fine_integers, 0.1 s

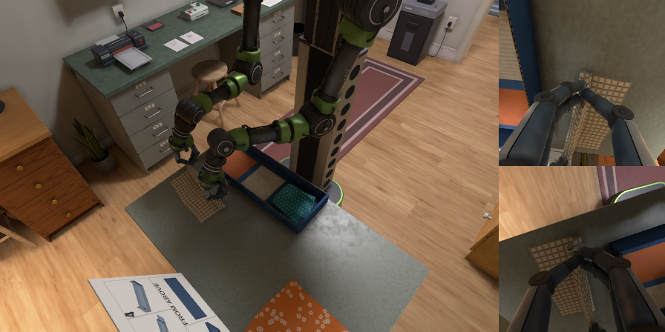R 542 -101 67, -7 1 -100, -99 14 7, 0, tips 0 -7 146, 12 5 147, -12 5 147. L 558 109 67, -7 0 -100, 100 6 -7, 0, tips 0 7 146, 12 -4 148, -12 -6 148. Base. Camera 828 678 950, -38 -52 -77, -75 65 -7
54165,-10118,6738,20240,-23424,-808,0,0,-732,14570,1152,488,14717,-1151,532,14657,55845,10858,6730,-21156,-22565,698,0,0,735,14649,1152,-447,14810,-1151,-576,14761,0,0,0

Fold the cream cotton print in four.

54203,-10158,6351,20160,-23348,-1041,59,0,103,14251,1152,-351,14369,-1152,-72,14411,55958,10902,6330,-21053,-22449,1020,0,0,-342,14169,1152,509,14410,-1151,299,14376,-1,19,2
